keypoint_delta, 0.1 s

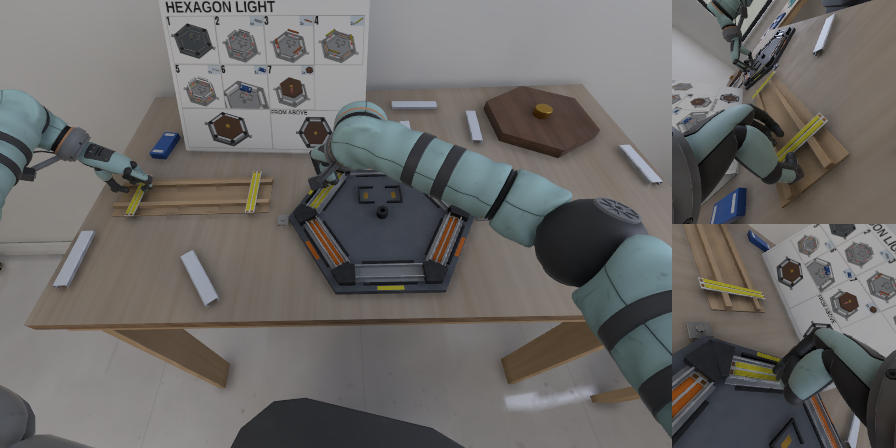R -34 456 431, 0 100 0, -50 0 86, 0, tips 18 37 67, 15 40 104, 5 37 62. L -425 474 435, 6 100 0, -100 6 -1, 16, tips 14 -19 91, 14 -59 91, 6 -37 63. Base. Head 12 46. Camera 494, -2 81 59, 100 3 0

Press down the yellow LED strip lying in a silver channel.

R500500500t501501500i500499500m500499500 L502499500495501500504500500t499500500i500500500m500500499 B500500500
